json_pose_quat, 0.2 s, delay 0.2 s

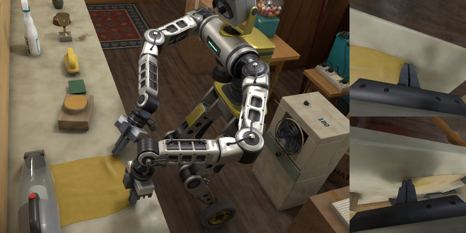R 537 211 17, 59 26 -76, -40 91 0, 2. L 531 417 15, 18 1 -98, -7 100 0, 2. Camera 703 980 883, -33 -68 -65, -93 34 12
{"right": {"position": [0.537, 0.211, 0.017], "rotation": [0.338, -0.194, 0.918, 0.071], "gripper": 0.002}, "left": {"position": [0.531, 0.417, 0.015], "rotation": [0.090, -0.037, 0.995, 0.004], "gripper": 0.002}}

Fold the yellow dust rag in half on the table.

{"right": {"position": [0.499, 0.199, 0.023], "rotation": [0.334, -0.194, 0.920, 0.071], "gripper": 0.004}, "left": {"position": [0.493, 0.406, 0.021], "rotation": [0.089, -0.037, 0.995, 0.004], "gripper": 0.003}}
